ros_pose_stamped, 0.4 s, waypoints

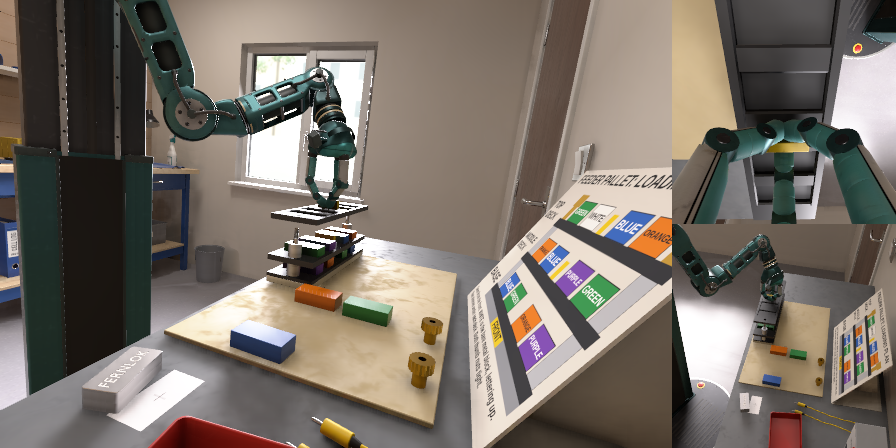R 279 346 154, -2 2 -100, -99 11 2, 5, tips 0 -6 151, 5 3 151, -17 10 152. Base. Camera 799 -158 235, -69 71 -17, 70 71 10
pose: {position: {x: 0.2786, y: 0.3464, z: 0.1537}, orientation: {x: -0.667, y: 0.745, z: 0.011, w: 0.000}}
gripper: {position: 0.0050}
thumb: {thumb_x: 0.0000, thumb_y: -0.0065, thumb_z: 0.1513}
index: {index_x: 0.0055, index_y: 0.0032, index_z: 0.1509}
middle: {middle_x: -0.0170, middle_y: 0.0098, middle_z: 0.1519}
base: {forward: 0.0000, left: 0.0000, turn_left: 0.000}

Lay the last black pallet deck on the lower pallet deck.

pose: {position: {x: 0.2789, y: 0.3466, z: 0.1445}, orientation: {x: -0.667, y: 0.745, z: 0.018, w: -0.004}}
gripper: {position: 0.0123}
thumb: {thumb_x: 0.0000, thumb_y: 0.0123, thumb_z: 0.1393}
index: {index_x: -0.0183, index_y: -0.0107, index_z: 0.1321}
middle: {middle_x: 0.0088, middle_y: -0.0050, middle_z: 0.1350}
base: {forward: -0.0001, left: 0.0000, turn_left: 0.000}
